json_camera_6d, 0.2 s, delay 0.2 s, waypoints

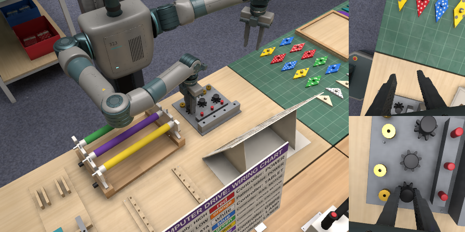R 73 -36 1369, 6 65 76, 57 61 -56, 28. L 351 -322 1355, 5 64 76, 86 36 -37, 45. Base. Camera 1902, -6 -65 -76
{"right": {"position": [0.073, -0.036, 1.369], "rotation": [0.821, -0.463, 0.333, 0.568, 0.607, -0.556], "gripper": 0.028}, "left": {"position": [0.351, -0.322, 1.355], "rotation": [0.509, -0.675, 0.534, 0.859, 0.359, -0.365], "gripper": 0.045}, "base": [0.000, 0.000, 0.000]}

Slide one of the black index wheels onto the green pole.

{"right": {"position": [0.070, -0.056, 1.345], "rotation": [0.827, -0.458, 0.325, 0.559, 0.611, -0.561], "gripper": 0.000}, "left": {"position": [0.351, -0.322, 1.354], "rotation": [0.515, -0.666, 0.540, 0.856, 0.363, -0.369], "gripper": 0.045}, "base": [0.000, 0.000, 0.000]}
